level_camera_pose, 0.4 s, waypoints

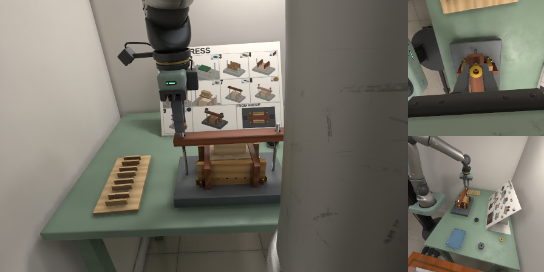R -64 223 445, 0 100 0, -1 0 100, 21. Base. Camera 1156, -3 50 87, 100 6 0
R484556361500600500499500600021 B500500500

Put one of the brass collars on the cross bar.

R484557361500600500499500600000
